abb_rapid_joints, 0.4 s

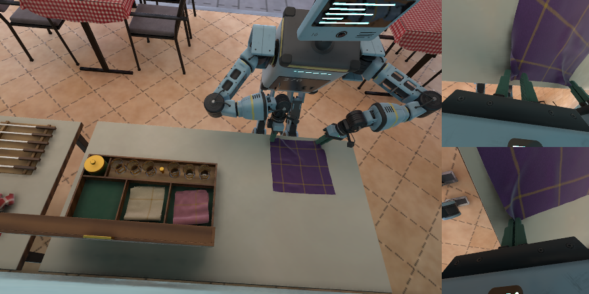R joints 91 39 -78 139 51 -103 1, 381 -133 28, 31 0 -95, 95 0 31, 2. L joints 116 51 -103 132 79 -56 91, 379 117 29, 3 -40 -92, 17 -90 40, 22. Torso joints 371. Base. Camera 1032 -425 1022, -50 3 -86, -5 100 6
T_ROB_R: MoveAbsJ [90.7,38.9,-78.2,138.6,51.3,-102.6,1.0], vmax, fine, tool0;
T_ROB_R: g_MoveTo 1.9;
T_ROB_L: MoveAbsJ [115.5,51.5,-102.7,131.9,78.9,-56.3,91.4], vmax, fine, tool0;
T_ROB_L: g_MoveTo 22.3;
Set_torso [371.3];
Set_base [0.0,0.0,0.0];

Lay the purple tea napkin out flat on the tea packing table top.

T_ROB_R: g_MoveTo 5.0;
T_ROB_L: MoveAbsJ [115.7,51.5,-102.5,132.0,79.2,-56.4,91.4], vmax, fine, tool0;
T_ROB_L: g_MoveTo 28.3;
Set_base [0.1,-0.2,0.0];
